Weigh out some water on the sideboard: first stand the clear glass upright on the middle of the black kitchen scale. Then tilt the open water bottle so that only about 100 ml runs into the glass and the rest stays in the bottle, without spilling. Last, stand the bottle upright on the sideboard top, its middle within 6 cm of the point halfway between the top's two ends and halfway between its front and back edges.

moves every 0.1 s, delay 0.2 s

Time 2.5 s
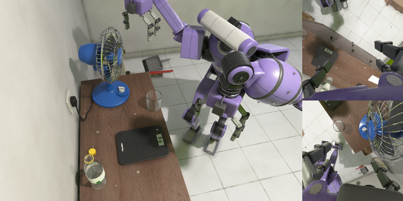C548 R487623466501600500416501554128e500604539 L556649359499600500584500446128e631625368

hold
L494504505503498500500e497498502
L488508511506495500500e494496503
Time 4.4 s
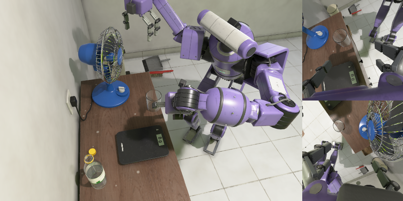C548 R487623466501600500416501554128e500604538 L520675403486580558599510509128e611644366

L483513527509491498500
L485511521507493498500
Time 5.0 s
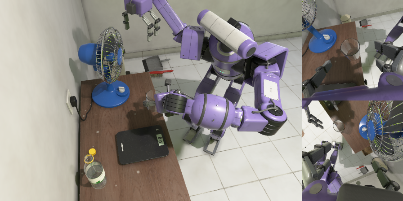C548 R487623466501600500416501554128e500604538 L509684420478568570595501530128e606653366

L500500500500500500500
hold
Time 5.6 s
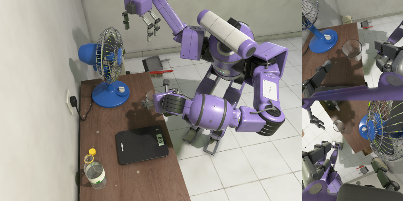C548 R487623466501600500416501554128e500604538 L507685421477567570595500531128e604654366

L492523523
L493523523e490507504
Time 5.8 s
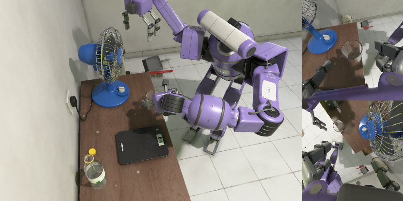C548 R487623466501600500416501554128e500604538 L506688425477567570595500531128e602656367

L494519519500500501476
L495514515
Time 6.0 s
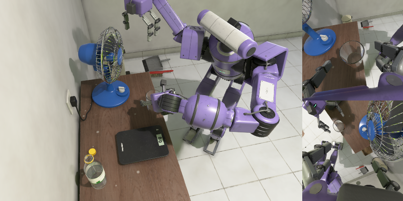C548 R487623466501600500416501554128e500604538 L505693429477567571595500531128e601657367

L496510510
L497505505
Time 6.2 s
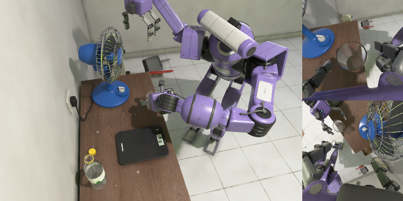C548 R487623466501600500416501554128e500604539 L503698435477567571595500531128e599659368

L499502502
hold
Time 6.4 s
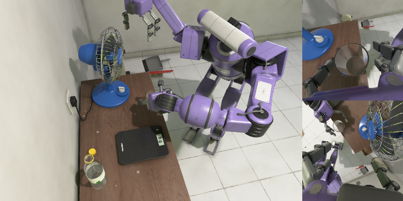C548 R487623466501600500416501554128e500604538 L502699436477567571595500531115e598660369

L500500499500499500460
L500500499500500500460
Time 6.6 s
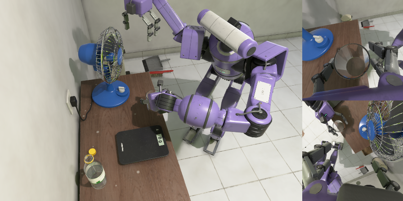C548 R487623466501600500416501554128e500604538 L502700437477567571595500531104e597660369

L500500500500500500460
L500500500500500500474
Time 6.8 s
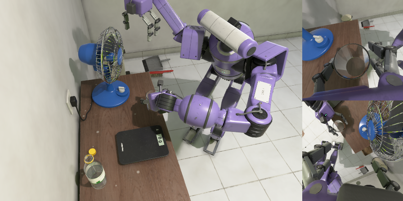C548 R487623466501600500416501554128e500604539 L502700437477567570595500531097e598660369

hold
hold
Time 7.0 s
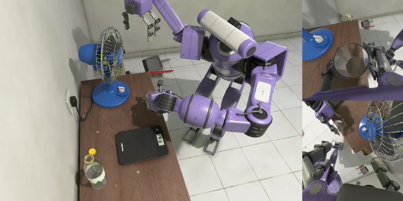C548 R487623466501600500416501554128e500604538 L502700437477567570595500531075e598660369

L499490498500498499500
L498479493500496499500
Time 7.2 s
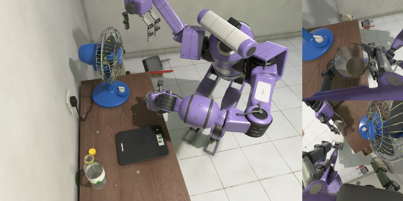C548 R487623466501600500416501554128e500604538 L502700437477567570595501531074e598660369

L492475479500492500500
L487478465500487501500
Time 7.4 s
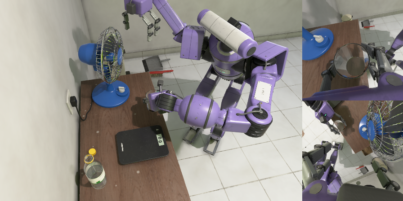C548 R487623466501600500416501554128e500604538 L502698436476567570595500532074e598659369

L483487455500484500500e513490495
Re503499500 L481495452500482500500
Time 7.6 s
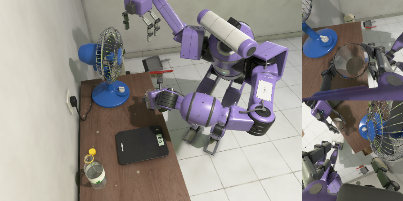C548 R487623466501600500416501554128e500604538 L501693432472567569593500537074e599656368

L482499451500482500500
L484498451500482501500
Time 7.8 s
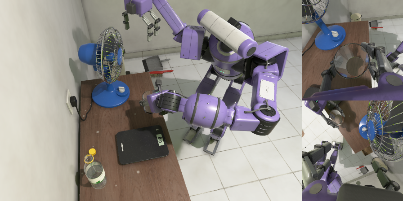C548 R487623466501600500416501554128e500604538 L497690423464567565587500548074e602654367

L485498450499482500500
L485497450499482500500
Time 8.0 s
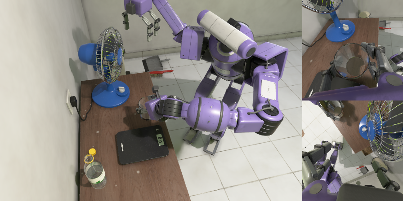C548 R487623466501600500416501554128e500604539 L493690412456567560580499560074e604653367

L486496453500483500500e505492500
L489497457500484500500
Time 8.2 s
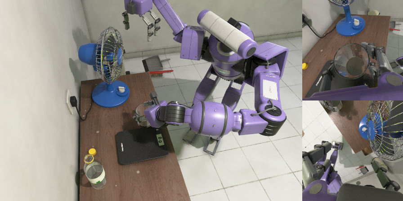C548 R487623466501600500416501554128e500604539 L489689401448567553571500570074e606653366

L491499464499487501500
L493503472499489500500
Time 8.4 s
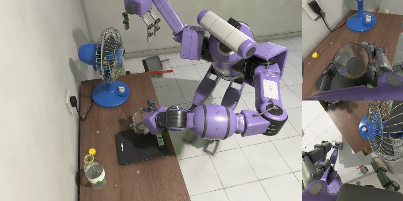C548 R487623466501600500416501554128e500603539 L485689388441567544559499581074e607651366

L495506481500493500500
L498506489500496500500
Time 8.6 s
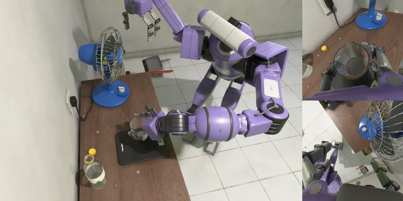C548 R487623466501600500416501554128e500603539 L484689382437567540553500585074e607651366

L500505496
hold
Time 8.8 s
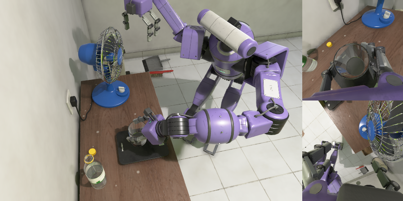C548 R487623466501600500416501554128e500603539 L483690377435567536548500588074e607651366

hold
hold
